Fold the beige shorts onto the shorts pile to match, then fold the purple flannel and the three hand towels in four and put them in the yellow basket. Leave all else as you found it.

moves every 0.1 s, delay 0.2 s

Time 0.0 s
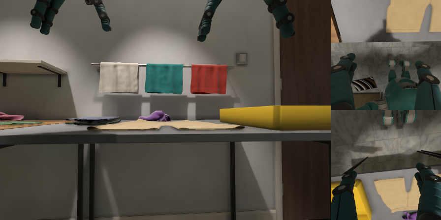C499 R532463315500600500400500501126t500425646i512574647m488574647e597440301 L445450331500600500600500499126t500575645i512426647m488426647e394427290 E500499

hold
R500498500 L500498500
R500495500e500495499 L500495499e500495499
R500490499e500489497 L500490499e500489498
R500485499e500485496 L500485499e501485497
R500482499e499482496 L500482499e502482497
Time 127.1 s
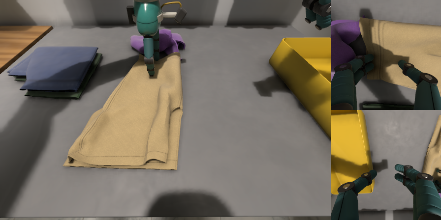C552 R557520307500600500400500500039t500471646i512527647m488527647e618449265 L488560339500600501500501400054t500536646i512466647m488465646e432484293 E500552

Li500498500
L499503499
Lt500500499
hold
Lt500497499i500501500m500501500
L500503500t500491499i500506499m500506499
Lt500486498i500510499m500510499
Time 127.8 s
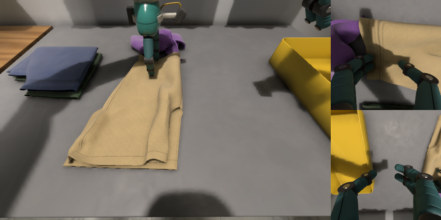C552 R557520307500600500400500500039t500471646i512527647m488527647e618449265 L488560339500600501500501400054t500536645i512465646m488465646e431484293 E500552

Lt500486497i500511498m500511498
Lt500488498i500511499m500511499
L499503499t500491498i500510499m500510499
Lt500496500i500506500m500506500
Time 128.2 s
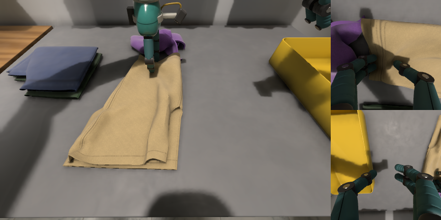C552 R557520307500600500400500500039t500471646i512527647m488527647e618449265 L488560339500600501500501400033t500523643i512474645m488473645e431484293 E500552

L499503499t500499501m500503501
Lt500502502i500501501
L500504499i500500501m500500501
Lt500502501m500499501
Lt500502501i500499501
hold
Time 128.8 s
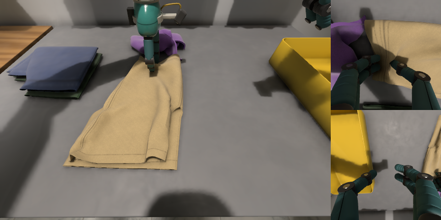C552 R557520307500600500400500500039t500471646i512527647m488527647e618449265 L488561340500600501500501400022t500519644i512480645m488480645e432484293 E500552

L499503498t500504501i500497501m500497501
Lt500506502i500495502m500495502
Lt500506501i500495501
Lt500506501i500495501m500495502
Lt500506501i500495501m500495502
Lt500499500i500500501m500499501
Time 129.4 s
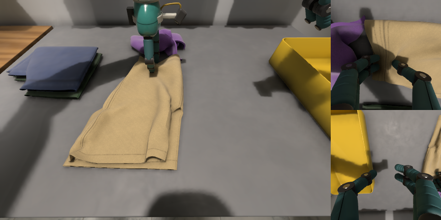C552 R557520307500600500400500500039t500471646i512527647m488527647e618449265 L488560339500600501500501400027t500523645i512478646m488478645e431484293 E500552

Lt500492498i500506499m500504499
Lt500486496i500510498m500508498
L500503500t500487496i500510497m500509498
L500503499t500490497i500508498m500508499
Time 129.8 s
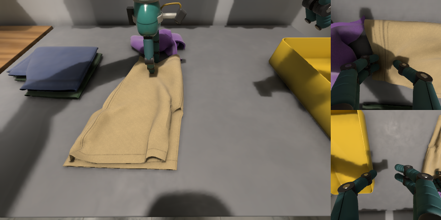C552 R557520307500600500400500500039t500471646i512527647m488527647e618449265 L488560339500600501500501400030t500524645i512477646m488478646e431484293 E500552

Lt500493498i500507498m500506499
Lt500495499i500506499m500505499
L499503499t500496499i500505499m500505499
Lt500496500i500505500
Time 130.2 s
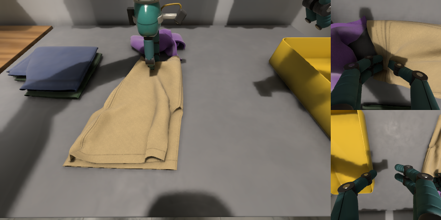C552 R557520307500600500400500500039t500471646i512527647m488527647e618449265 L488561339500600501500501400007t500511641i512486644m488486644e432484293 E500552

L499504499m500505500
Lt500496500i500504500
Lt500496499i500505499m500505500
Lt500495499i500506499m500505499
Lt500495498m500506498
Lt500494498
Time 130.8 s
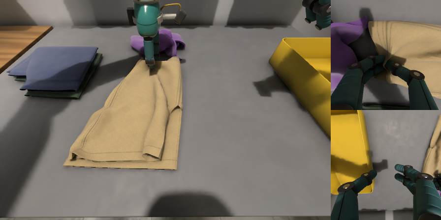C552 R557520307500600500400500500039t500471646i512527647m488527647e618449265 L488561340500600501500501400000t500507642i512491644m488490644e432485293 E500552

Li500506498
L500504499m500506499
hold
hold
L499503498t500493497i500506498m500506498
hold
Li500507498
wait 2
L500500499m500507498
L499499498
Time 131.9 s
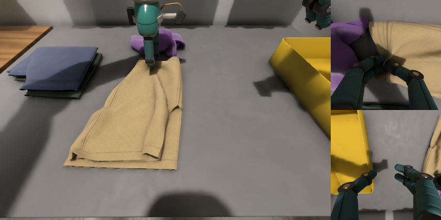C552 R557520307500600500400500500039t500471646i512527647m488527647e618449265 L488560339500600501500501400000t500507642i512491645m488491645e431484293 E500552

L499496498499500500500
L499492497
L500489497t500492497
L500487497i500506498
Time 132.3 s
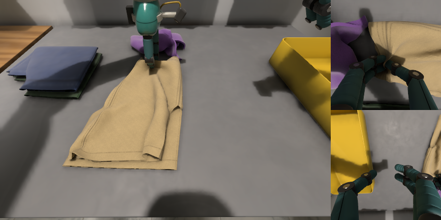C552 R557520307500600500400500500039t500471646i512527647m488527647e618449265 L488559339500600500500500400000t500507642i512492645m488492645e431484293 E500552

L500486497
L500487496499500501500i500507497m500507497
L500488496
L500487497
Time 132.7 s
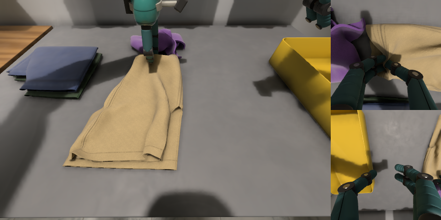C552 R557520307500600500400500500039t500471646i512527647m488527647e618449265 L488554337500600500500500400000t500506643i512492645m488492645e429481293 E500552

L499488497
L499490497
L500493498
L500495499499500500500
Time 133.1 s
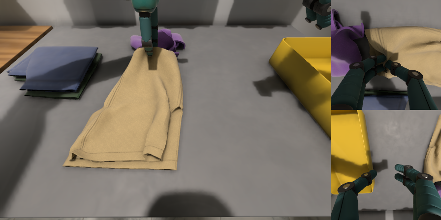C552 R557520307500600500400500500039t500471646i512527647m488527647e618449265 L487548336500600500500500400000t500506643i512492645m488492645e427478294 E500552

hold
hold
hold
hold
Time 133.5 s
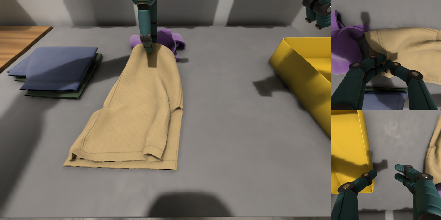C552 R557520307500600500400500500039t500471646i512527647m488527647e618449265 L487546335500600499500499400000t500506643i512492645m488492645e427476294 E500552

L500502500
L500505501501500500500
L500508502
L501511502501500500500
L501513503502500500500
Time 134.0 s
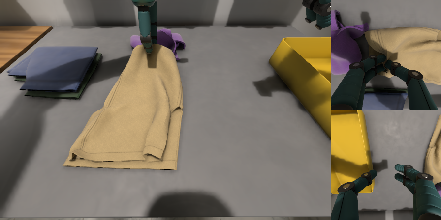C552 R557520307500600500400500500039t500471646i512527647m488527647e618449265 L487546335500600499500499400000t500506643i512492645m488492645e427477294 E500552

L501514504
L500514504502500500500
L500514504
L500513504502500499500
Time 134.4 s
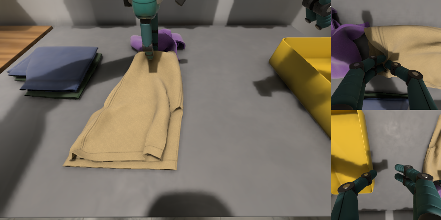C552 R557520307500600500400500500039t500471646i512527647m488527647e618449265 L488552337499600501500501400000t500506643i512492645m488492645e428480293 E500552

L500512503
L500509502501500500500
L501506502
hold
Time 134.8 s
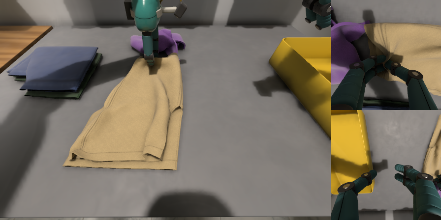C552 R557520307500600500400500500039t500471646i512527647m488527647e618449265 L488558339500600504500504400000t500506643i512492645m488492645e429483293 E500552

L500501501
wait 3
Lt500496498i500504498m500504498
Lt500503501i500498500m500498500
Lt500508502i500494501m500494501
Lt500509503i500494502m500494502
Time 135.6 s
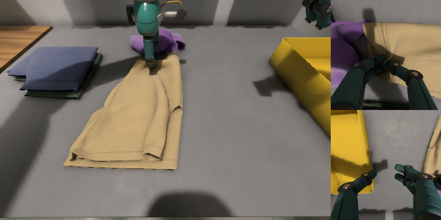C552 R557520307500600500400500500039t500471646i512527647m488527647e618449265 L488559339500600504500504400000t500506643i512492645m488492645e430483293 E500552

Lt500508503
Lt500507501i500494501m500494501
L500502500i500495500m500495500
L500503500m500494500
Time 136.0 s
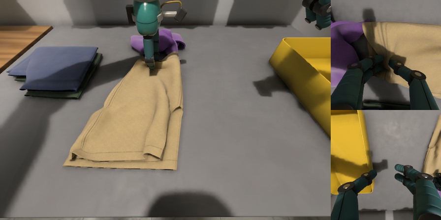C552 R557520307500600500400500500039t500471646i512527647m488527647e618449265 L488559339500600504500504400010t500514645i512487647m488487646e430483293 E500552

L500503500
L500503500t500504500i500495500m500493500
Lt500506500i500493500m500492500
Lt500507501i500492501m500492501
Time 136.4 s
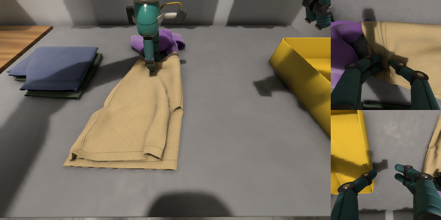C552 R557520307500600500400500500039t500471646i512527647m488527647e618449265 L488560339500600504500504400018t500518645i512484646m488482646e430484293 E500552

Lt500506500i500492501m500493501
L500503500t500508500i500490501m500491501
Lt500508500i500490501m500492501
Lt500510500i500489500m500490500
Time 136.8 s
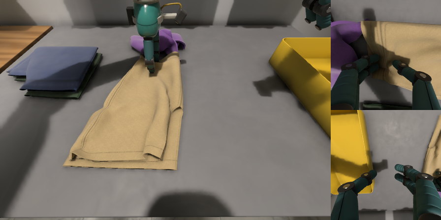C552 R557520307500600500400500500039t500471646i512527647m488527647e618449265 L488560339500600505500505400030t500524645i512477646m488476646e430484293 E500552

Lt500511500i500489500m500490500
Lt500512500i500489500m500489500
Lt500512501i500490500m500490500
Lt500515501i500491500m500489500
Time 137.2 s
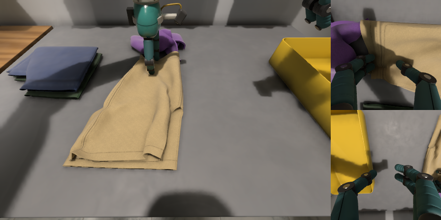C552 R557520307500600500400500500039t500471646i512527647m488527647e618449265 L488560340500600505500505400049t500532644i512466646m488466646e430484293 E500552

Lt500513500i500498500m500495500
L500503499t500510500i500502500m500502500
Li500504500m500505500
Lt500503500
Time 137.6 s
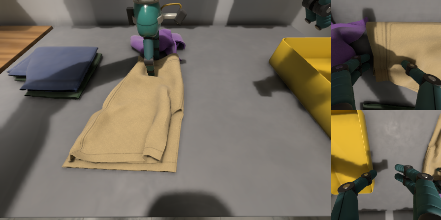C552 R557520307500600500400500500039t500471646i512527647m488527647e618449265 L488560340500600504500504400069t500543645i512458646m488457646e430484293 E500552

Lt500501501
Lt500499501
L500503499t500498501m500501500
Lt500497501
Lt500496501
Lt500496501
Lt500495501
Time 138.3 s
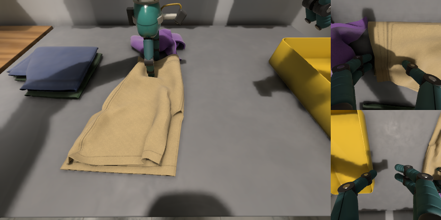C552 R557520307500600500400500500039t500471646i512527647m488527647e618449265 L488560339500600504500504400066t500544645i512461646m488461646e430484293 E500552

hold
Lt500495500
Lt500495500
L499505501t500495500
hold
Lt500496500
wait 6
L499505501500501500500
L499505501498501500500
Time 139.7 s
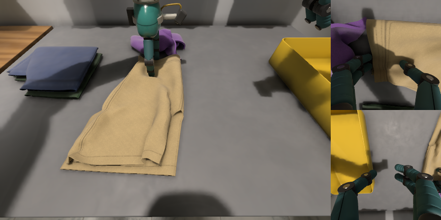C552 R557520307500600500400500500039t500471646i512527647m488527647e618449265 L488560339500600503500503400060t500539646i512461646m488462646e431484293 E500552

L499504501498500501500
L499504501498500501500t500498500
L499504501498500500500
L499504501t500499500
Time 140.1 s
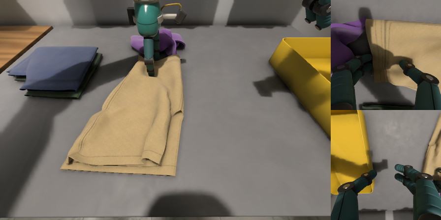C552 R557520307500600500400500500039t500471646i512527647m488527647e618449265 L488561339500600499499499400059t500538646i512461646m488462646e432484293 E500552

hold
L500505500
hold
Lt500499500
Li500500501m500500501
Lt500499500
Lt500499500
Lt500500501
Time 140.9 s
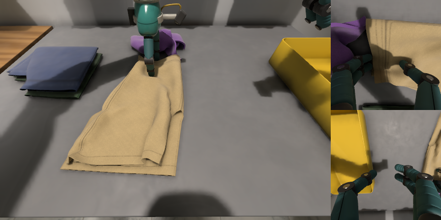C552 R557520307500600500400500500039t500471646i512527647m488527647e618449265 L488561340500600498499498400059t500538645i512462647m488462647e433485293 E500552

Lt500500501
Lt500500501
L499506499499500500500t500497500i500502500m500502500
L500505499t500491498i500507499m500507499
Lt500485497i500512498m500512498
L499505499499500500500t500483497i500513498m500513498
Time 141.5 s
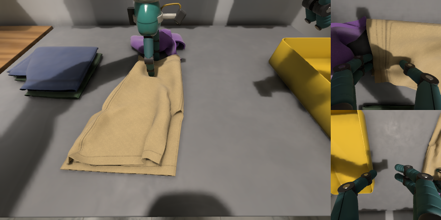C552 R557520307500600500400500500039t500471646i512527647m488527647e618449265 L488561340500600498499498400059t500538646i512463647m488463647e433484293 E500552

L499504499t500485497i500512498m500513498
L500503500499500500500t500487498i500511499m500511499
L500503500t500490498i500510499m500510499
L500504500t500491498i500509499m500509499
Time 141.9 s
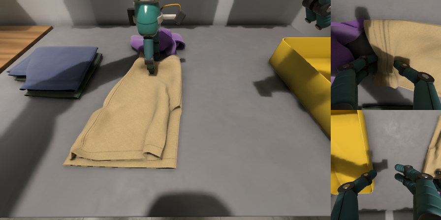C552 R557520307500600500400500500039t500471646i512527647m488527647e618449265 L488561339500600497499497400030t500523643i512475645m488476645e434485293 E500552

L499504500499500500500t500492499i500508499m500509499
L499504500t500492499i500507499
Lt500493499i500508499m500507499
L500505500499500501500t500493498i500508498m500507498
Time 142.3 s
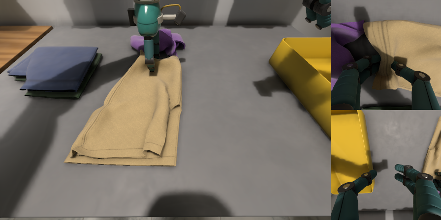C552 R557520307500600500400500500039t500471646i512527647m488527647e618449265 L488561339501600495499495400015t500515642i512482645m488483645e434485293 E500552

Lt500494499i500507499m500507499
L500505499499500500500i500506499
Li500506499m500506499
Lt500494498i500507498m500506498
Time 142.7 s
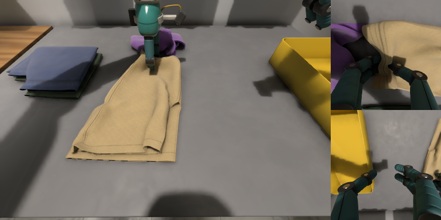C552 R557520307500600500400500500039t500471646i512527647m488527647e618449265 L488562340500600495500495400006t500510641i512487644m488487644e436485293 E500552

L499505499499500500500t500493498m500507498
Li500507498
L500504499
L500504499499501500500i500507498
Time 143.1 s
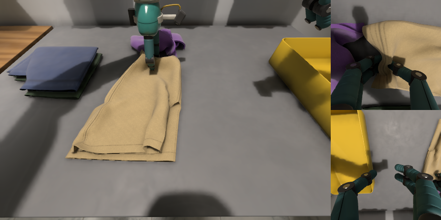C552 R557520307500600500400500500039t500471646i512527647m488527647e618449265 L488561340500600494500494400005t500510642i512488644m488488644e436485293 E500552

Lt500493498i500508498m500507498
hold
hold
Lt500492497i500508497m500508497
hold
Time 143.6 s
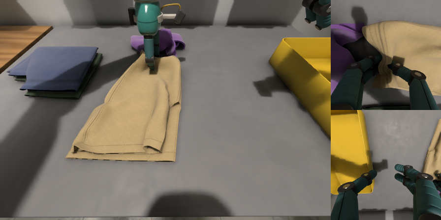C552 R557520307500600500400500500039t500471646i512527647m488527647e618449265 L488561340501600493499493400004t500510642i512488645m488489645e436485293 E500552

hold
L500499499
L499497497500500501500
L499491497501500501500
L500484497502500500500t500492497i500509497
L500479495
L500477493501499500500
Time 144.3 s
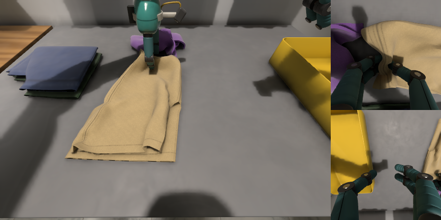C552 R557520307500600500400500500039t500471646i512527647m488527647e618449265 L488560339500600493499493400003t500509642i512488645m488490645e434484293 E500552

L500476493502499500500t500491497m500507498
L500477494502500500500
L499477493502500500500t500491496i500509497
L499477492t500490496i500510497m500508497
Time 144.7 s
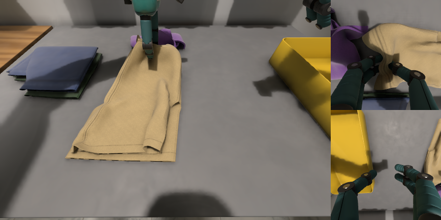C552 R557520307500600500400500500039t500471646i512527647m488527647e618449265 L488549336500600497500497400003t500509643i512489645m488490645e428478294 E500552

L499477492502500500500
L500478491503500500500i500510496m500509497
L499478491503500501500i500511496
L498477490503500501500
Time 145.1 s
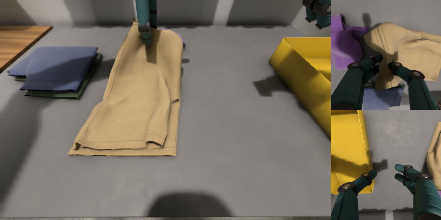C552 R557520307500600500400500500039t500471646i512527647m488527647e618449265 L487539333500600501500501400002t500509643i512489646m488490645e424472294 E500552

L498478489503500500500t500489495
L498478489502500500500m500509496
L498478489502500500500
L498478489503500500500
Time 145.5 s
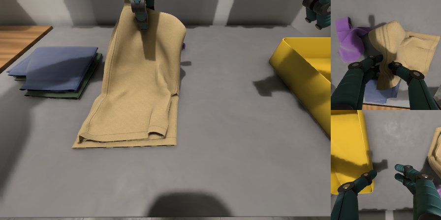C552 R557520307500600500400500500039t500471646i512527647m488527647e618449265 L487529329499600506500506400002t500509644i512489646m488491646e419467294 E500552

L498478489503500500500
L499478489503500500500
L499479489503500500500
L498478490503500500500
